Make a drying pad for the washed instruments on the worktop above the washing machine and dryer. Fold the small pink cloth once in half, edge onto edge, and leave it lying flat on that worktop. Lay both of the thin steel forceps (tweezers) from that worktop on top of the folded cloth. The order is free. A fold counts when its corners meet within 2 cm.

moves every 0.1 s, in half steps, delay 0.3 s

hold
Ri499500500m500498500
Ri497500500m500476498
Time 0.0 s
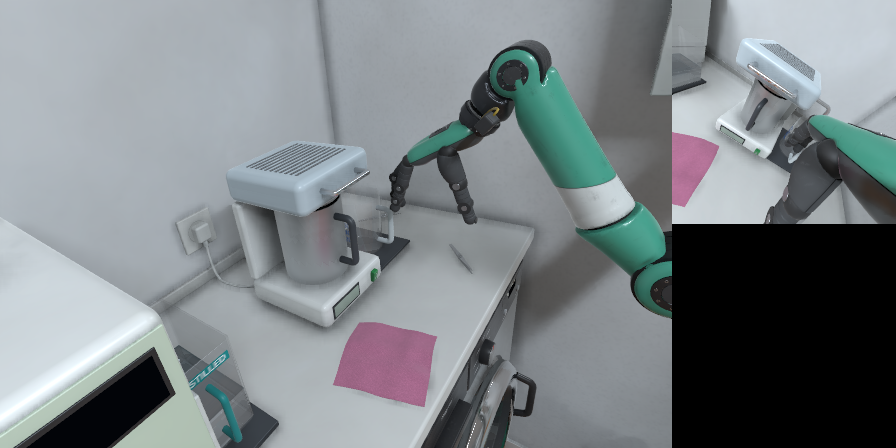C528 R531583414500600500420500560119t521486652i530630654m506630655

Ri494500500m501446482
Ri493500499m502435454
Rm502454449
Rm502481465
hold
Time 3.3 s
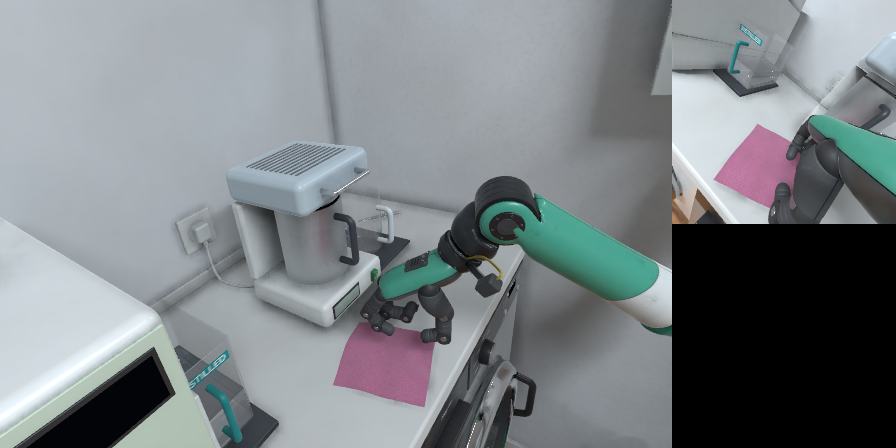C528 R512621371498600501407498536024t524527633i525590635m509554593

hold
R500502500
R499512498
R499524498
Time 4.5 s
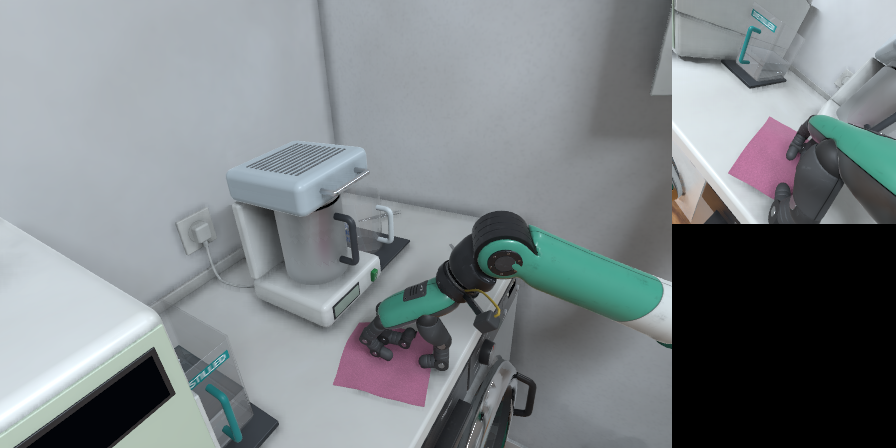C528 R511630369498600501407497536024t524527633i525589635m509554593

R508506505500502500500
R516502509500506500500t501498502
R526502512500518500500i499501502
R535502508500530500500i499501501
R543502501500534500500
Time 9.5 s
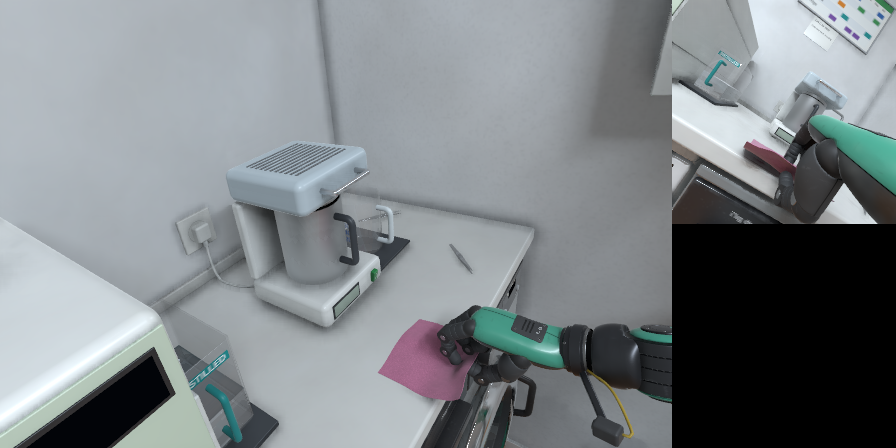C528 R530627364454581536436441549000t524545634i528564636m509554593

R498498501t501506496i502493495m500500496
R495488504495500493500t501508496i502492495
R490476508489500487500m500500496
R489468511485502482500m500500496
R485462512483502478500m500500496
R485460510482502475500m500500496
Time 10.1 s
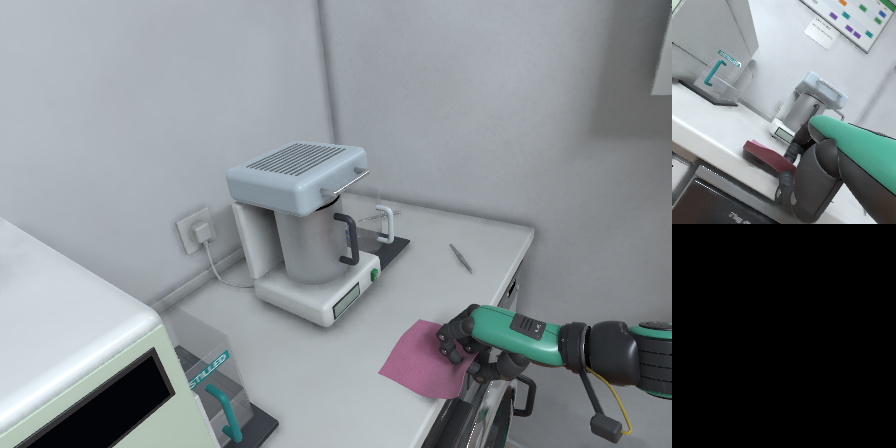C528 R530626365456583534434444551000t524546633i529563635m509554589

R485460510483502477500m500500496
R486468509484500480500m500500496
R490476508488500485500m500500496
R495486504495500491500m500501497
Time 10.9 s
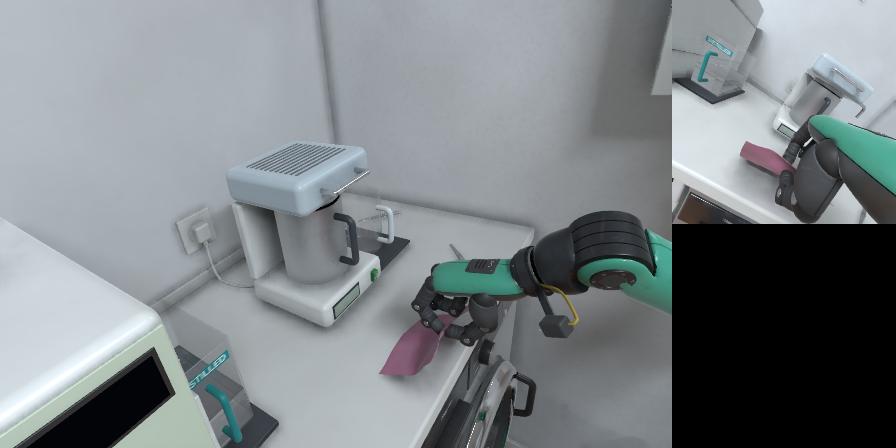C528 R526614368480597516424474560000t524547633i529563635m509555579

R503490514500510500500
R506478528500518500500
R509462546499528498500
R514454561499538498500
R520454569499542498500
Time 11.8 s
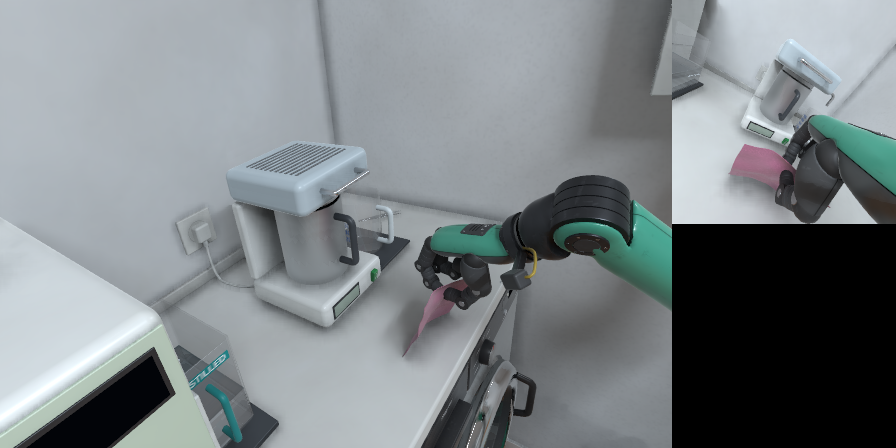C528 R530603384487597520448476582000t524547633i529563635m509556578

R548494582507544497500
R553498583509544496500
R552498581509544496500
R552498581509542496500
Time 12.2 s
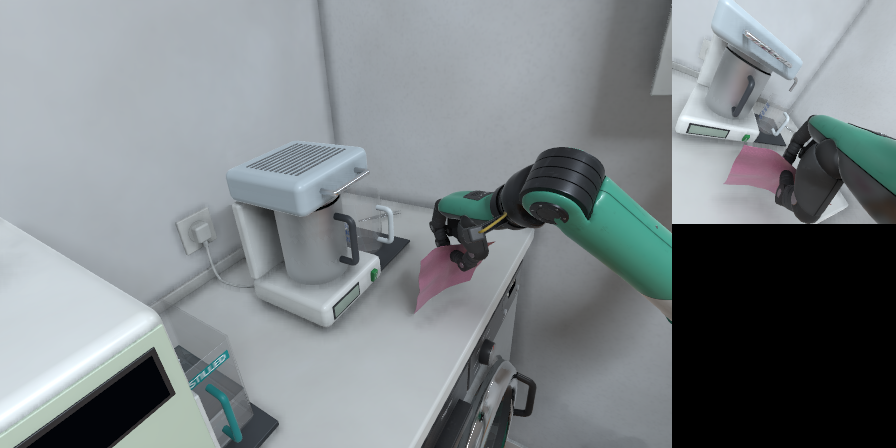C528 R538599399494596526474474593000t524547633i529563635m509556578

R553498583509542496500
R553498583509544496500
R551498583509544496500
R551498583509544496500
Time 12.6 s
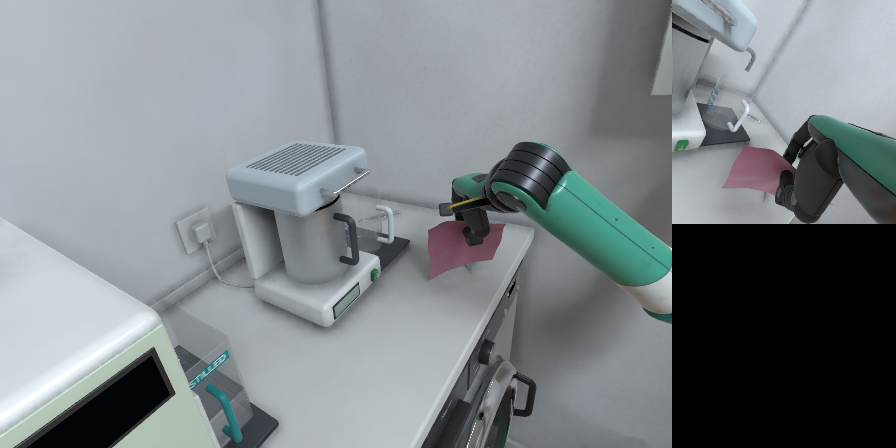C528 R552598419506595531508468595000t524547633i529563635m509556578

R553498583509544496500
R553498583510542498500
R551498583508542499500
R550498582507542497500
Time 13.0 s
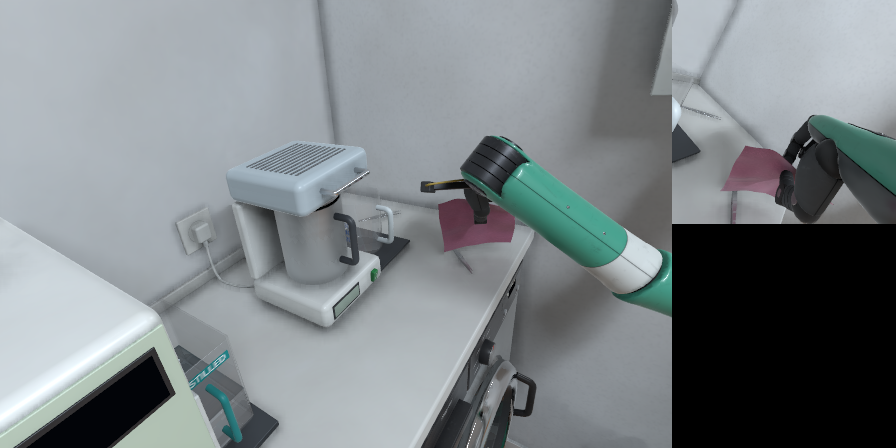C528 R562598435517593532534464587000t524547633i529563635m509556578

R545498575507538497500
R534498556507528497500
R522500536506518498500
R511500517
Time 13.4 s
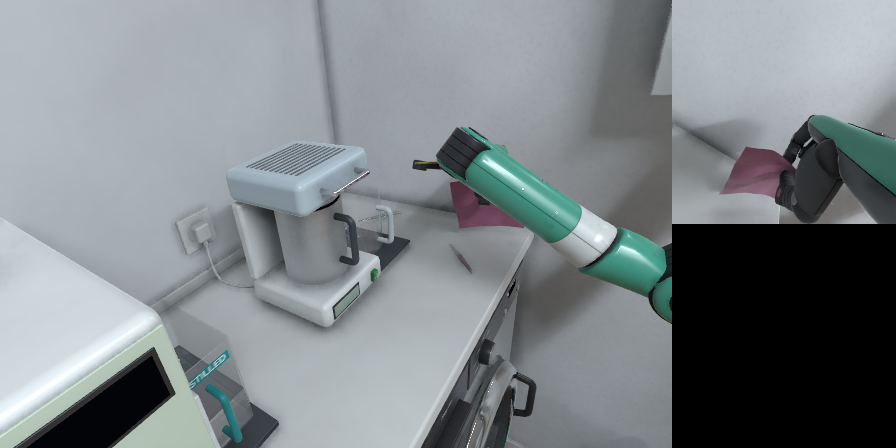C528 R574598454528591530559459569000t524547633i529563635m509556578

hold
R500500500500500500500
hold
hold
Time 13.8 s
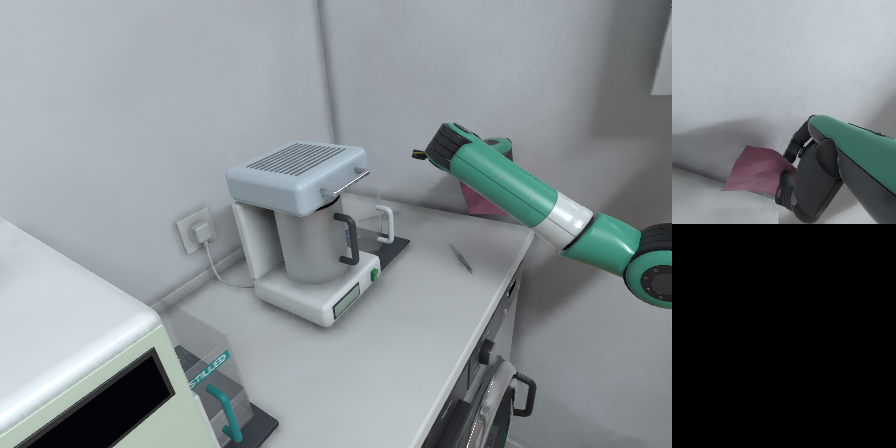C528 R580597462533590528569456558000t524547633i529563635m509556578

R499514496506502504500
R497530493512504510500
R490536485514504510500
R483536477514504508500
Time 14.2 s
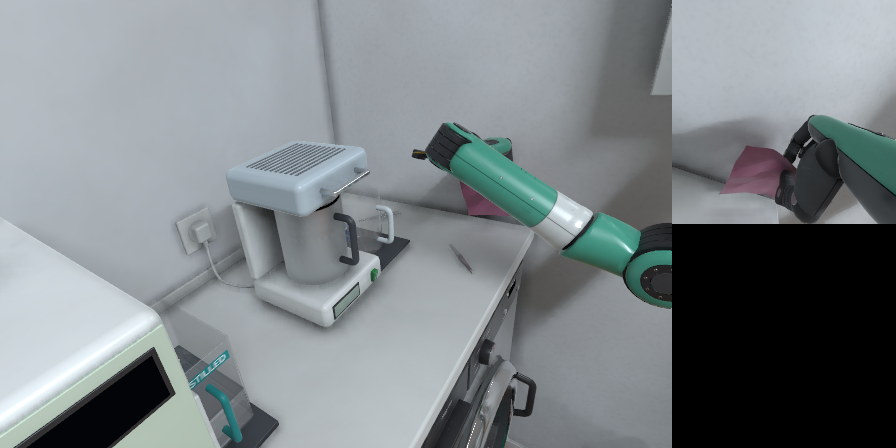C528 R580597462533590528569456558000t524547633i529563635m509556578

R477530466
R473524461503500501500
R473524463
R475526469500500500500
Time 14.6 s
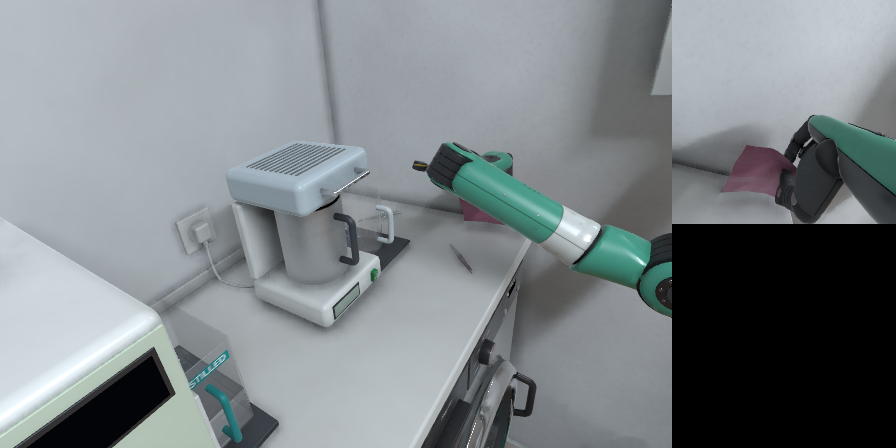C528 R577605459528589536573456552000t524547633i529563635m509556578

R479524474
R483518478
R491510488
hold
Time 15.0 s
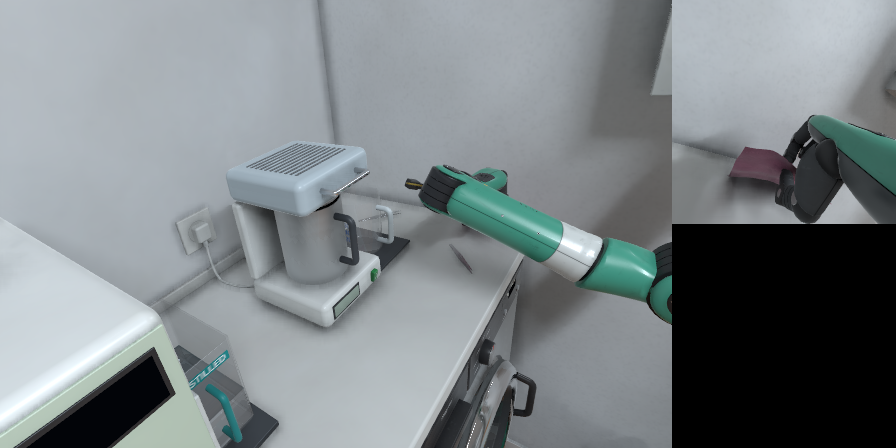C528 R571610451528588538573455551000t524547633i529563635m509556578

hold
hold
R510500515491500505500
R522500530482500513500
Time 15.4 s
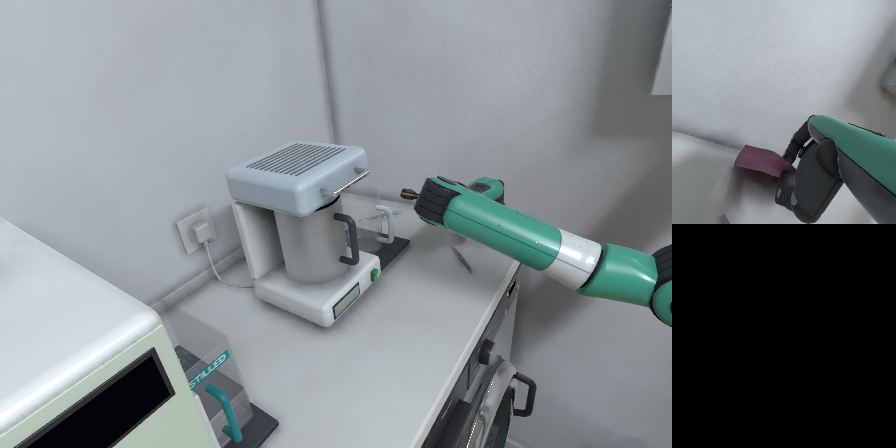C528 R569613448528588538573455551000t524547633i529563635m509556578

R529500538477500517500
R530502540477500517500
R530506540483500513500
R529508538490500508500
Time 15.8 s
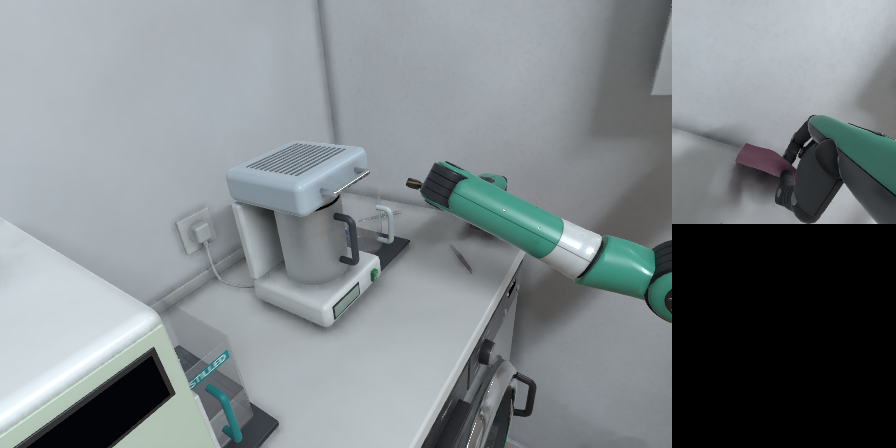C528 R573614453521594527577467555000t524547633i529563635m509556578

R525512533
R521518528
R516520520504500499500
R511520513505500496500
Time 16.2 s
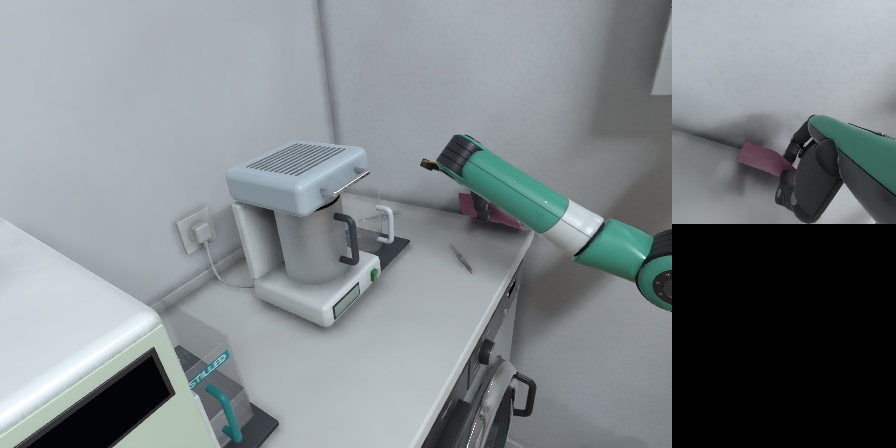C528 R579616461514597518579478558000t524547633i529563635m509556578

R505512507506500498500
hold
R500500500
hold
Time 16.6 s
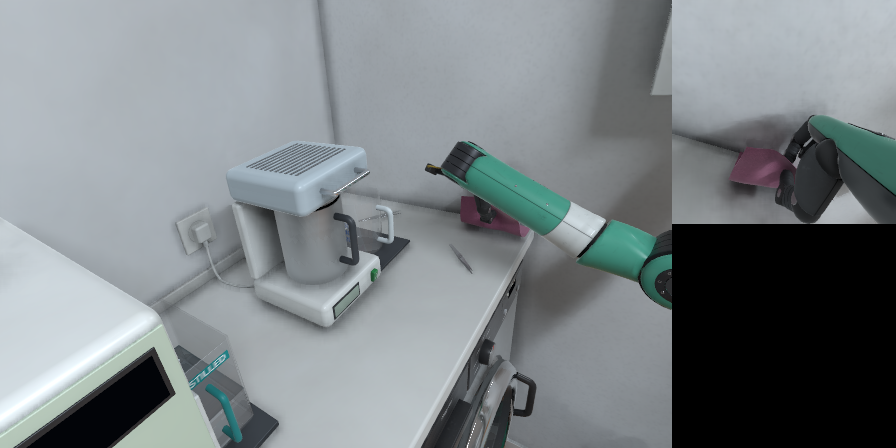C528 R582620465516597520578476557000t524547633i529563635m509556578

R502502499
R503508503503500497500
R505516507507500495500
R505522507507500495500
R504522505507500495500
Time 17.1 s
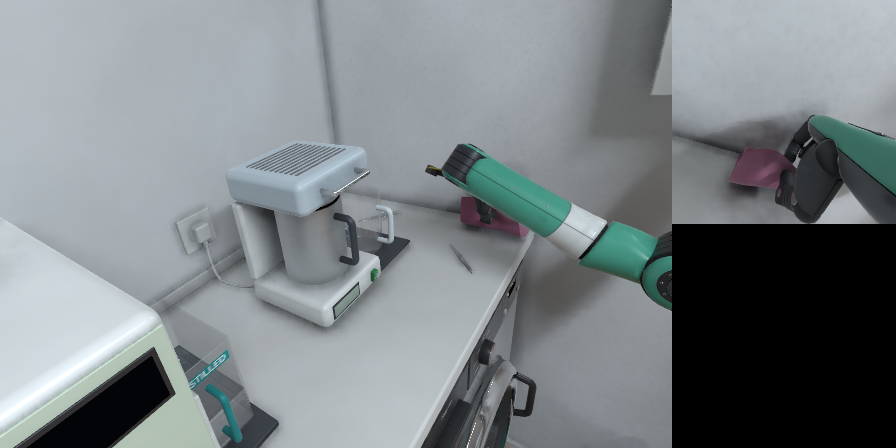C528 R582620465515597521578475557000t524547633i529563635m509556578

R504520505501500497500
R503518503495500504500
R501516502490500508500
R500512500488500509500
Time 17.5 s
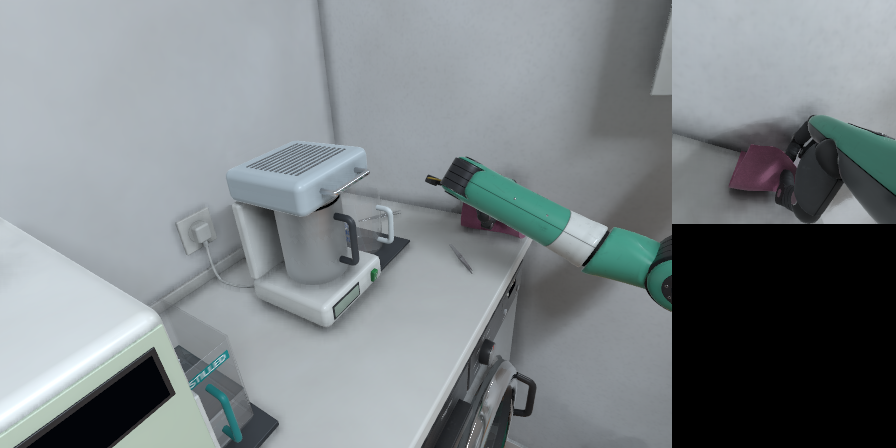C528 R583624466519595525577470556000t524547633i529563635m509556578

R500506500492500507500
hold
hold
R496494495496500501500
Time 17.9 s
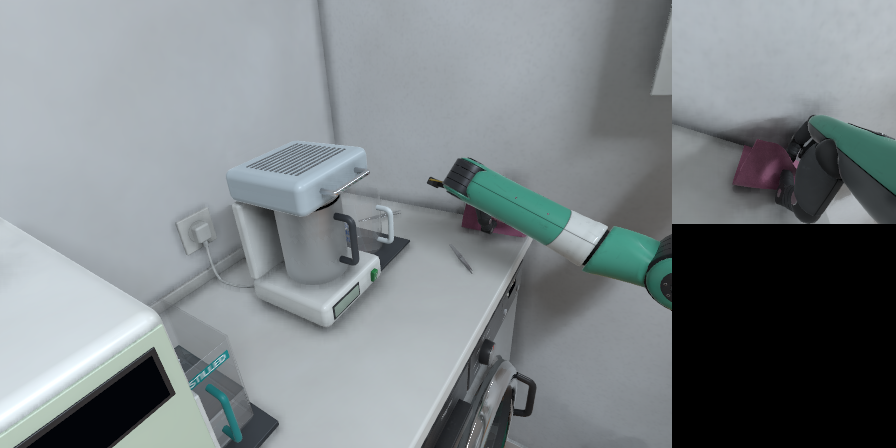C528 R583628467514597519579477557000t524547633i529563635m509556578

R492486490494500502500
R491482488495500504500
R490484485
R487488482
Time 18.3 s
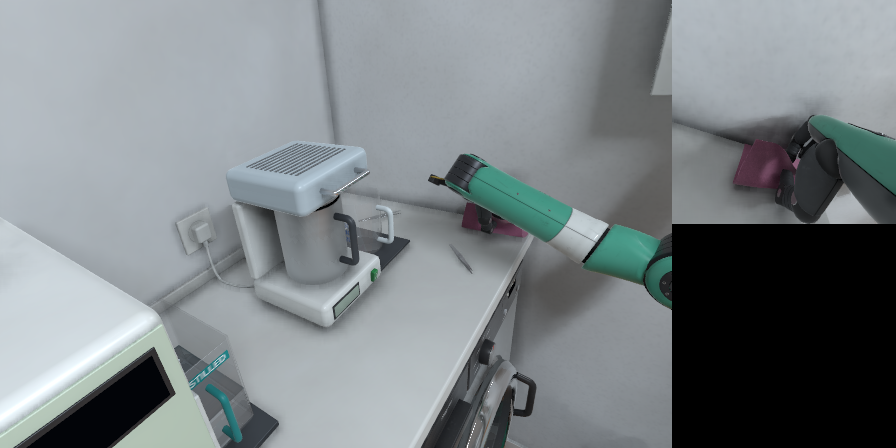C528 R582627466513598516579480558000t524547633i529563635m509556578

R484492480501500497500
R485496482
R488498485502500499500
R493498492502500499500
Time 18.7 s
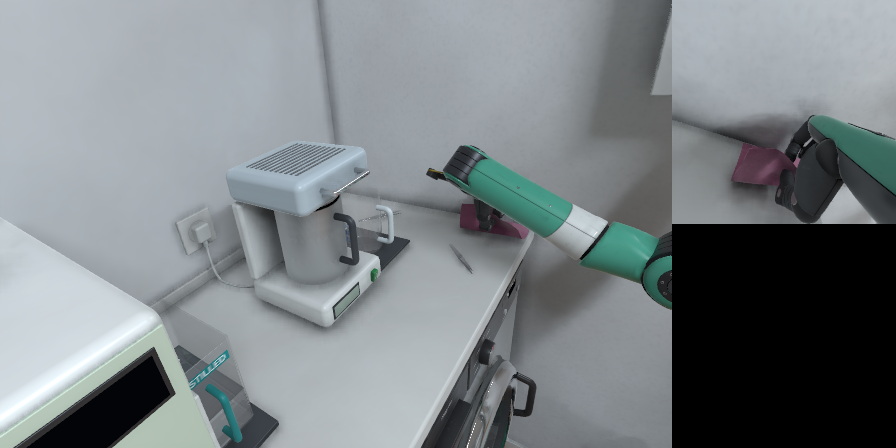C528 R580624463511598515579482558000t524547633i529563635m509556578

R499498496
hold
hold
hold
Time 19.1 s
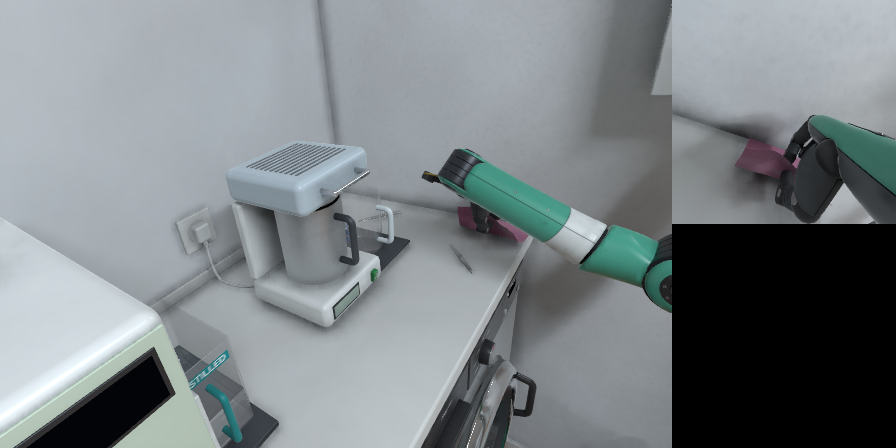C528 R577623459513598517579480558000t524547633i529563635m509556578

Rt501503498i499499497m500499503
R497500499t501496500i498509500m500498509
Rt500490501i497515500m500499509
Rt500490501i498515501m500500506
Ri499508501m500500503
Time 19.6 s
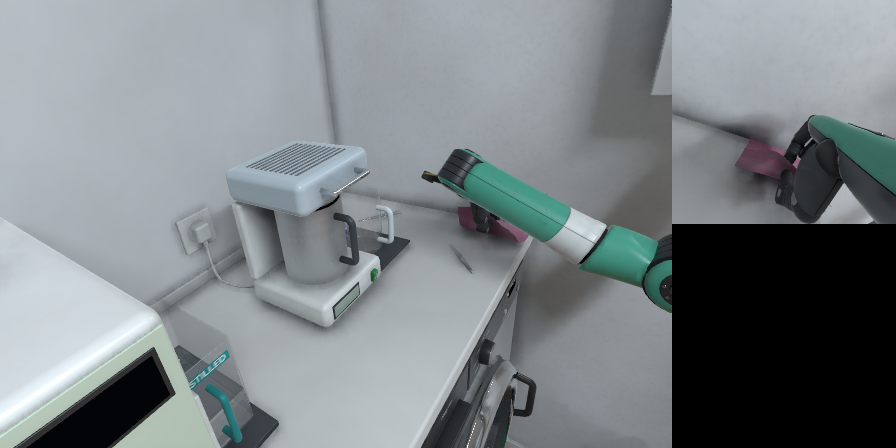C528 R578623459513598516579480558000t524547632i528565635m509555580

Rm500500505
hold
hold
hold
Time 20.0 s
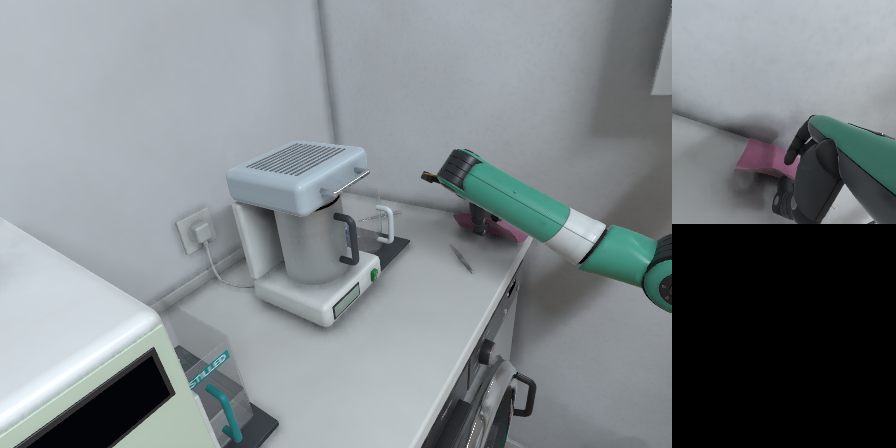C528 R577623459513598516579480558009t524537633i526580636m509554589

R499500498
R499500496
hold
R499500498
R497498497
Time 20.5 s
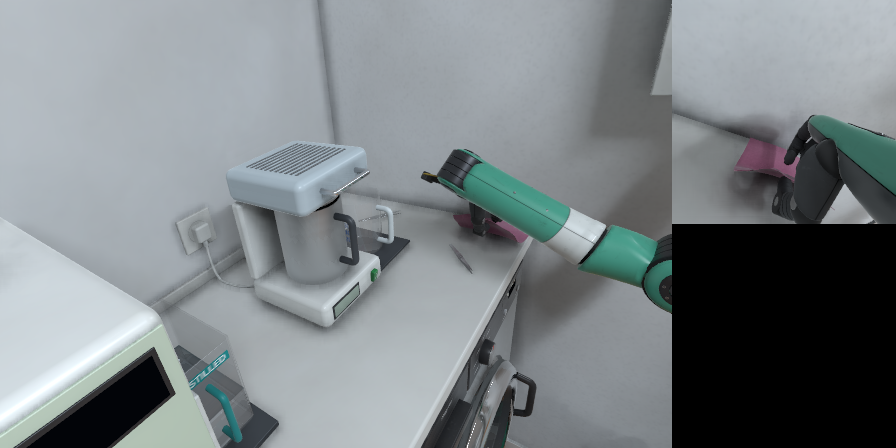C528 R577623459512598516579480558010t524537633i526580636m509554593

R493488492500496500500
R488478485500492500500
R486474480500492500500
R484472480500490500500
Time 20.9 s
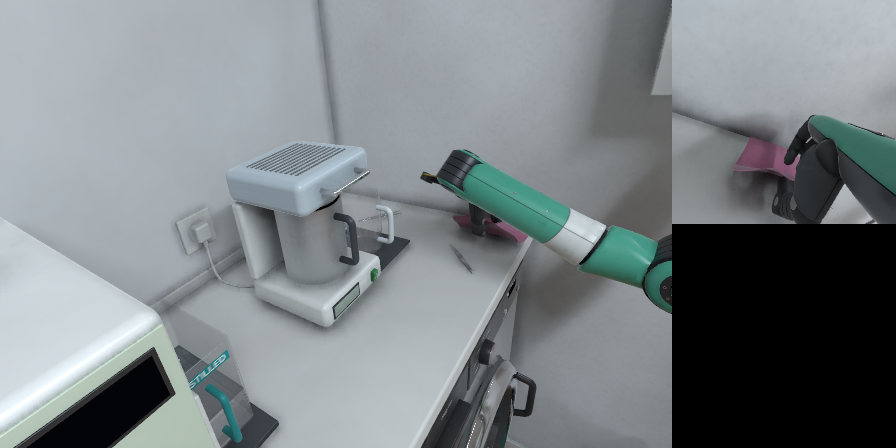C528 R577623458512598516579480558010t524537633i526580636m509554593

R485472484499480503500
R487474488496472506500
R488476490495468508500
R486474492493466509500
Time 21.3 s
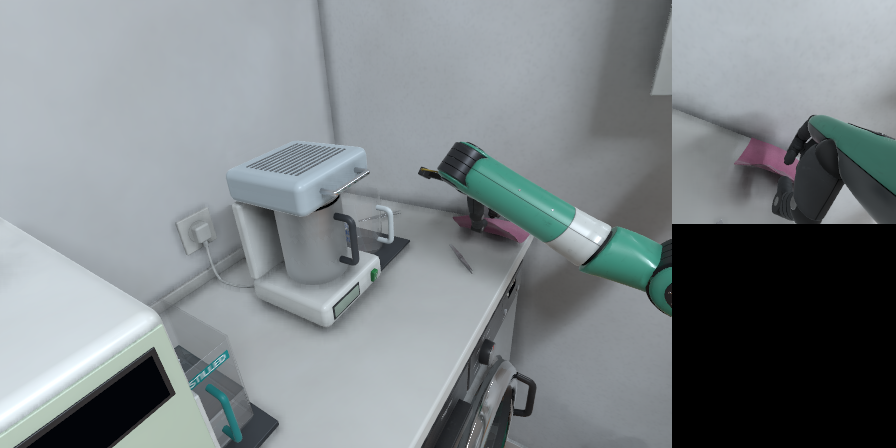C528 R573617454511598517574480565010t524537633i526580636m509554593

R488474492493464509500
R489474493495466508500
R489476493496472506500
R492482495496476506500
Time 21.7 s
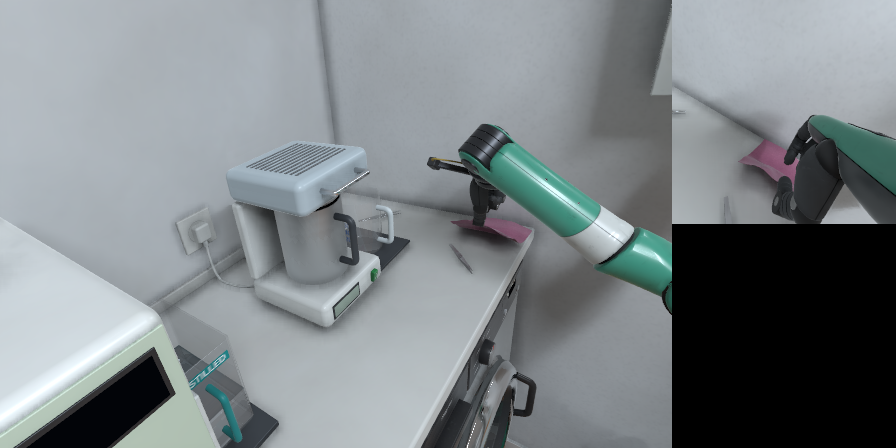C528 R569611452499599514553489584010t524537633i526580636m509554593

R495490498
hold
hold
hold
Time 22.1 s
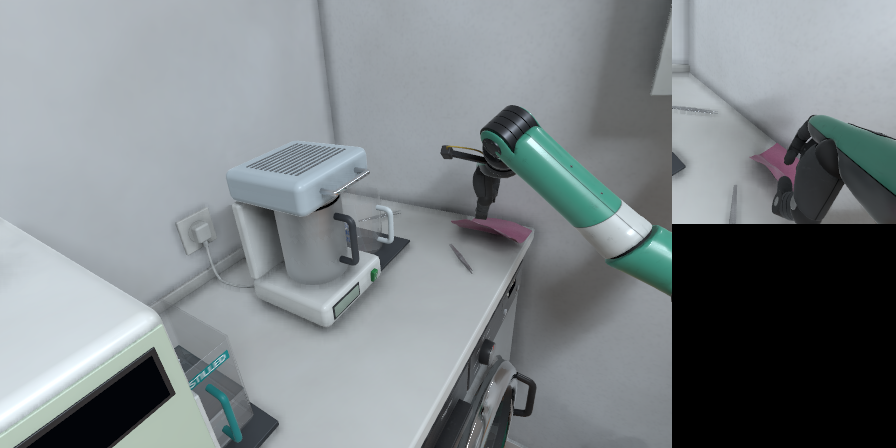C528 R568607450494599510538493592010t524537633i526580636m509554593

R497502497500488500500
R493502494499474498500
R491502493499460496500
R486504490496448495500
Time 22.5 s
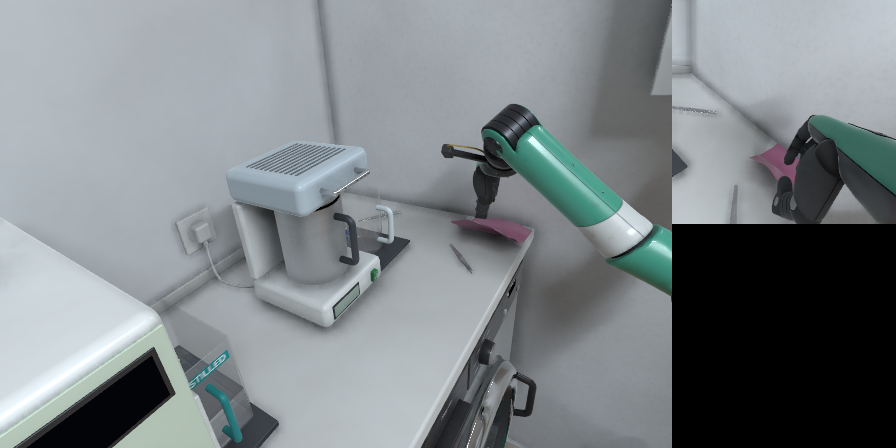C528 R567607450493599510534493594010t524537633i526580636m509554593

R482504487496442495500
R482506487498440494500
R482506487498440494500
R483506489496440495500
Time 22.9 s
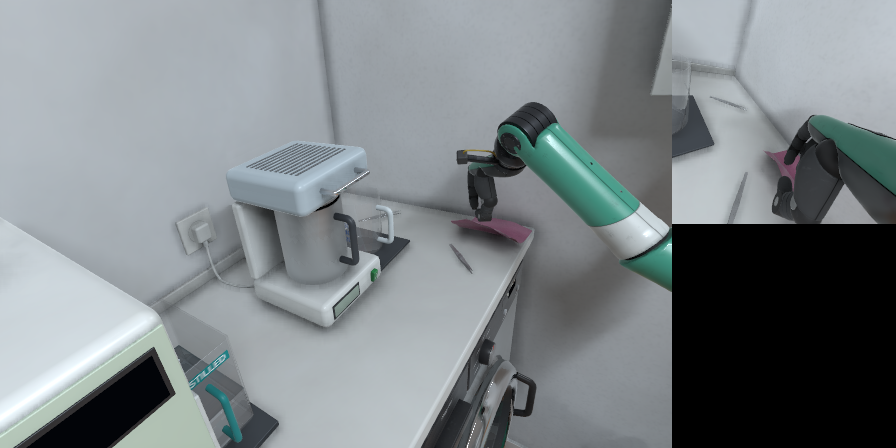C528 R564608448494600505498495600010t524537633i526580636m509554593

R483508489496440495500
R485510489496442495500
R486510490499442496500
R486512492497440499500
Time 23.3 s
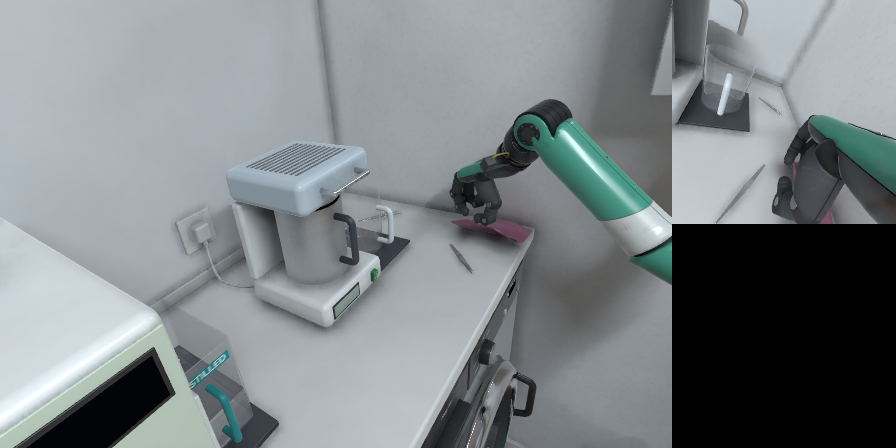C528 R560609445498600501453498588010t524537633i526580636m509554593

R486516490498440501500
R486520490498440501500
R486522492498440501500
R488522496498440501500
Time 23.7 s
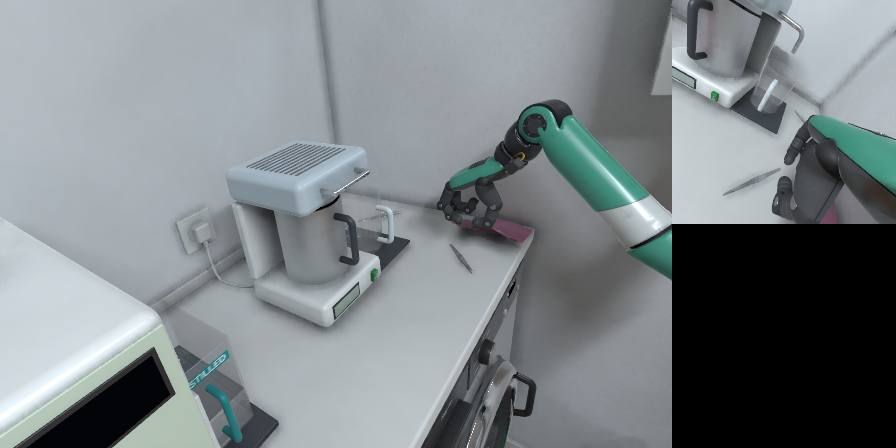C528 R557612443500600500422500563010t524537633i526580636m509554593

R490522495498442501500
R492522495498446501500
R494518496498458501500
R495512498500474500500
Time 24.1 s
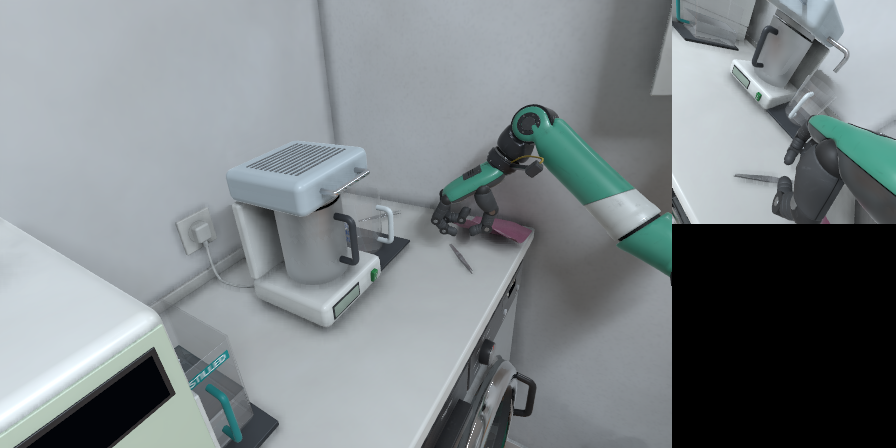C528 R555616442500600500402500522010t524537633i526580636m509554593

R497504499500488500500
R499500498498496501500
R500500500
hold
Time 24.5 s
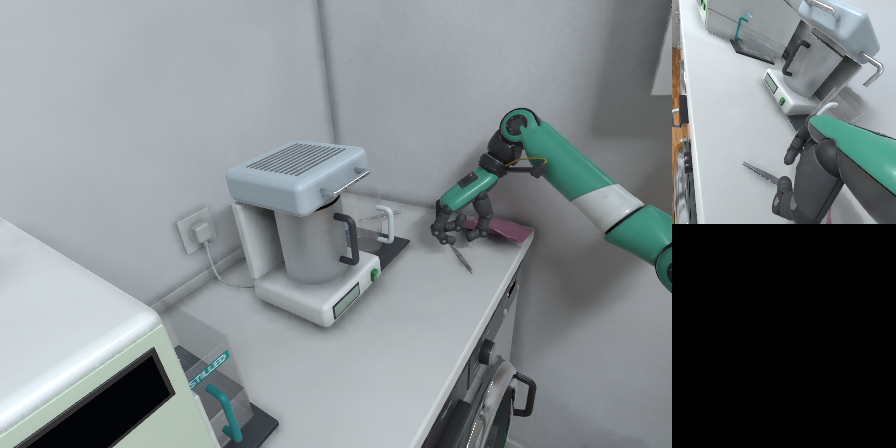C528 R553620441500600500400500494010t524537633i526580636m509554593

R500504500
R500518500
R498532501
R498538501
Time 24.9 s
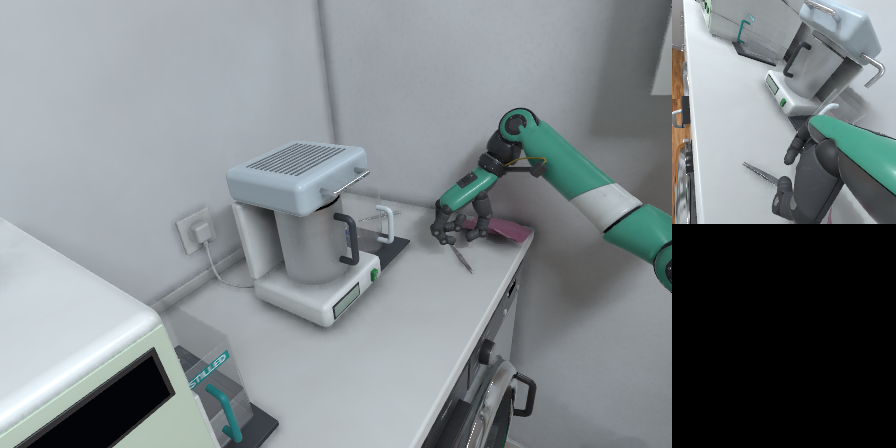C528 R553620441500600500400500493010t524537633i526580636m509554593

R500536500
R500528500
R500520500
hold
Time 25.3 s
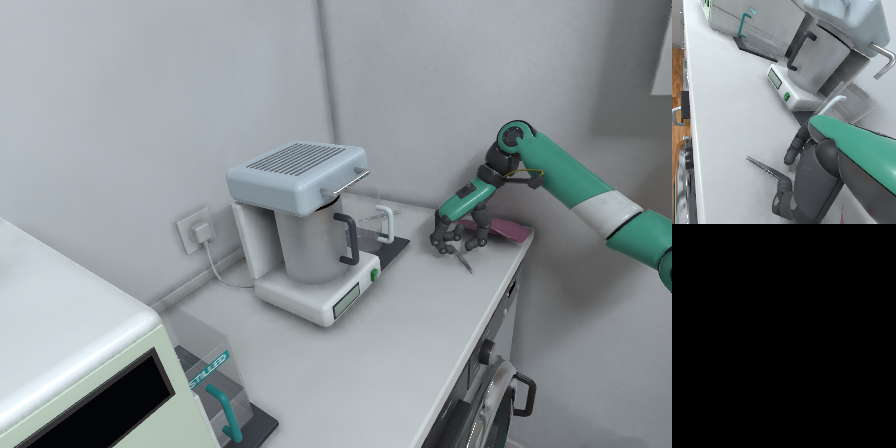C528 R553628441500600499400500493010t524537633i526580636m509554593

hold
Rt500504500i500497500
Rt500506500i500495500
hold
Ri500495500
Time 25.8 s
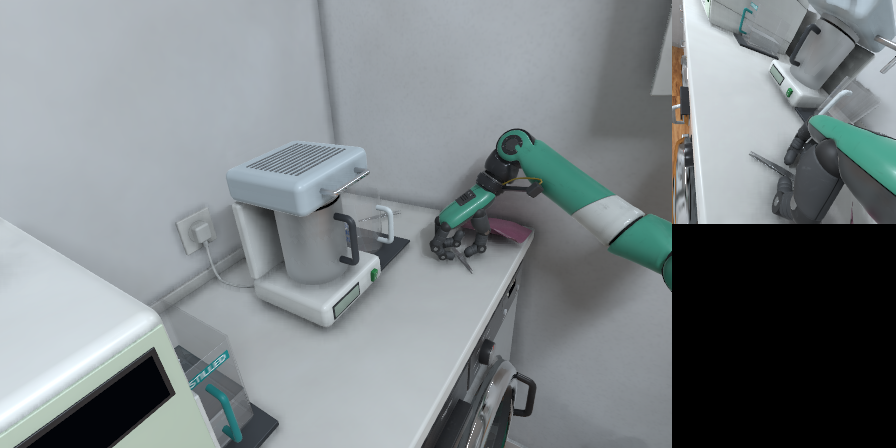C528 R553630441500600500400500493010t524537633i526580635m509554593

Rt500502500i500495500
R500502500t500502500i500495500
Rt500503500i500496500
Rt500499500i500500501
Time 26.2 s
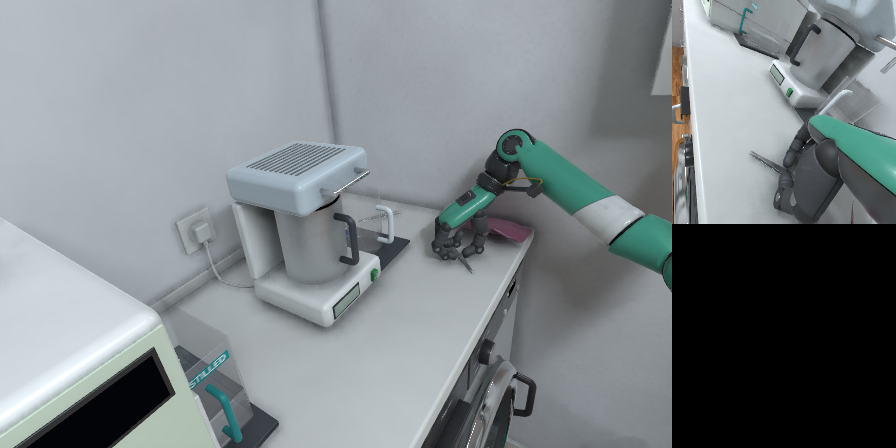C528 R553631441500600500400500493001t524542633i527573635m509554593

Rt500501499i500499499m500500499
Rt501502498i501498498m500499496
Rt501504499i501497499
Rm500500496
Rm500500496
Rm500500496
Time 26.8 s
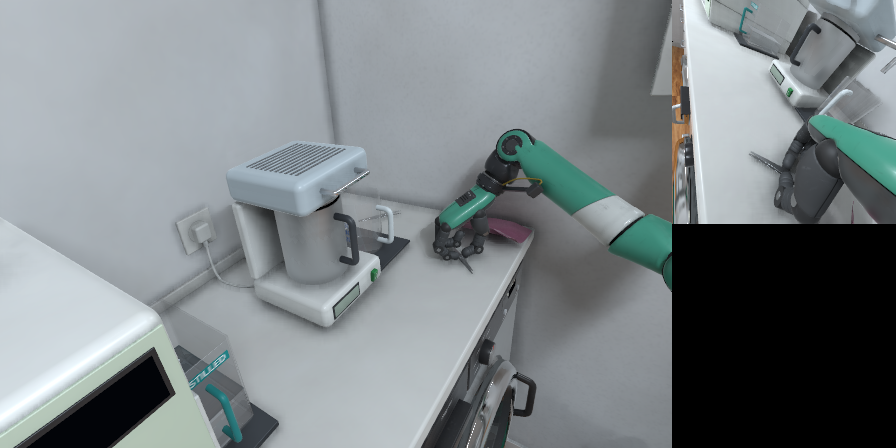C528 R553631441500600500400500493000t524543633i527570634m509554591

Rm500500496
R500500500t500503498i500497498m500500497
R500494500t500506497i500494497m500501497
R500486500t501506497m500501497
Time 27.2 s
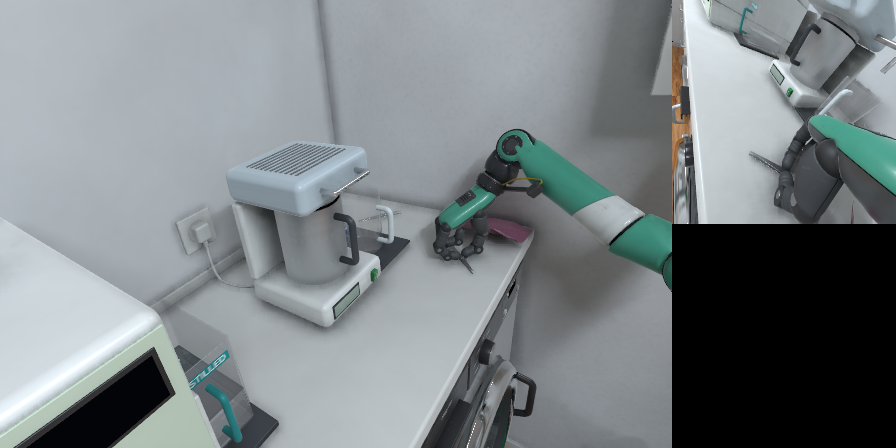C528 R553631441500600500400500493000t524544633i528570635m509554586

R500480500m500501497
R499482498500502500500m500501498
R499482498500516500500i501494497m500501498
R499482496500528500500
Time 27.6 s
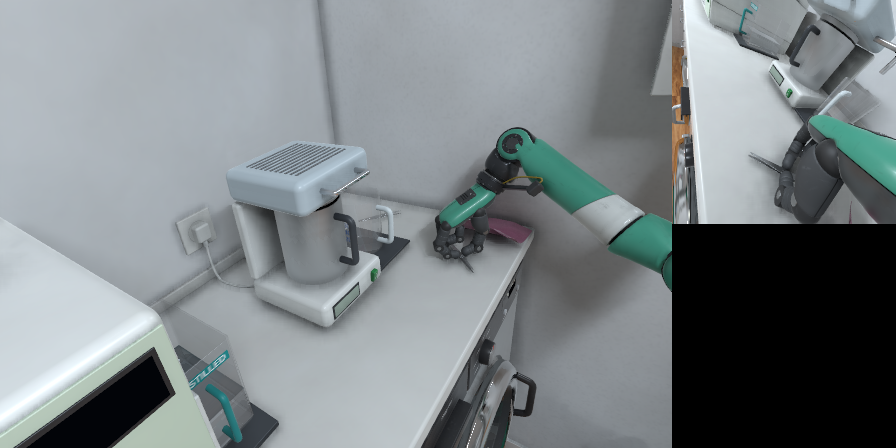C528 R553629441500600500400500493000t524544633i527570635m509555581

R500482494500536500500
R500480494500542500500
R499480492500546500500
R500482494502546499500
